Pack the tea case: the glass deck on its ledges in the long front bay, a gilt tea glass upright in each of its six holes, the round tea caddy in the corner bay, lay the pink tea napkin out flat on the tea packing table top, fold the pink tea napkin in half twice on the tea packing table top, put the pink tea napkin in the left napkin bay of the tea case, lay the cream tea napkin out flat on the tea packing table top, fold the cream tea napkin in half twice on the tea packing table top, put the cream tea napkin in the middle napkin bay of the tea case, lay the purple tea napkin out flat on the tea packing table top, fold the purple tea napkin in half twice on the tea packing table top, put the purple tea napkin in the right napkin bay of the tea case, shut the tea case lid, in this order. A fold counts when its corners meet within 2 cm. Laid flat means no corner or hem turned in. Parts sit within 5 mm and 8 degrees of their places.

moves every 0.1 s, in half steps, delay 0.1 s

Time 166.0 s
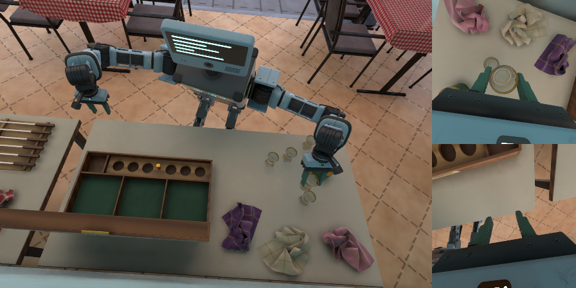C560 R389711408499600501400499506050e377690475 L606711328499590457400501503053e646705403

L397498521500528502500
L400500523502528500500
L402500524502526500500
L400500525500526502500
L396500525500526502500e463488461
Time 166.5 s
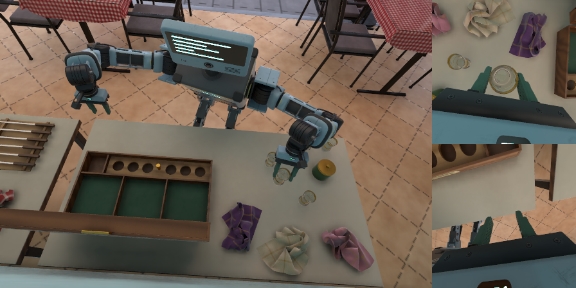C560 R389711408499600500400499506050e377690475 L578711334488590459404500528053e640703394

L394500525500526500500
L396498523500526500500
L396500525500526500500
L400500525500526500500
L402500524500528502500e443486463
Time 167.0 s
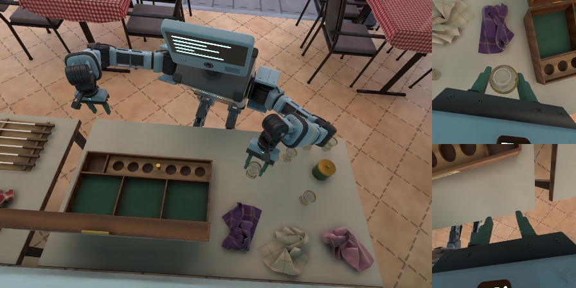C560 R389711408499600500400499506050e377690475 L546711341478590463415501553053e623700379

L404500524500526502500e441488465
L402500524500526500500e433490464
L398500525500526500500e423488464
L398494525500526500500e425484470
L400494525500526502500
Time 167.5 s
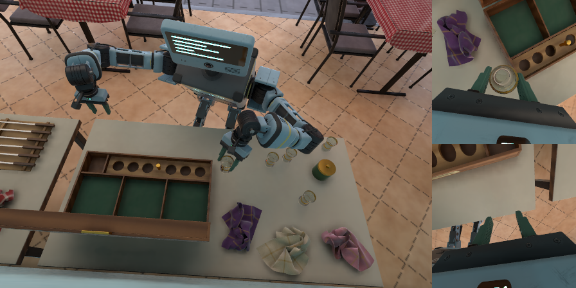C560 R389711408499600500400499506050e377690475 L519711348469591471431500572053e604696370

L404502526500526502500
L412514524500526500500
L431532520500520500500
L455552514500512500500
L478566506
